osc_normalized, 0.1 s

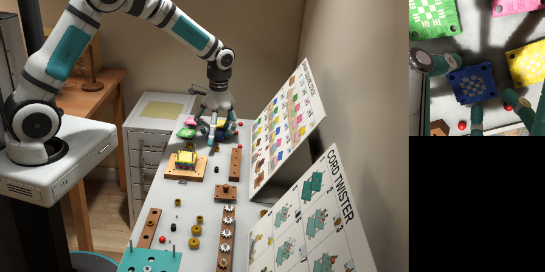R 410 425 28, 0 0 -100, 89 45 0, 69, tips 0 -42 147, 113 -37 129, 25 34 147, -25 35 147, -111 -36 131. Base. Camera 748 -686 658, -28 82 -49, 94 34 3

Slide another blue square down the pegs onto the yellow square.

[0.002, 0.000, -0.007, 0.000, 0.000, 0.000, 0.13, 0.000, 0.000, 0.000, 0.000, 0.000, 0.000, 0.000, 0.000, 0.000, 0.000, 0.000, 0.000, 0.000, 0.000, 0.000, 0.000, 0.000, 0.000]
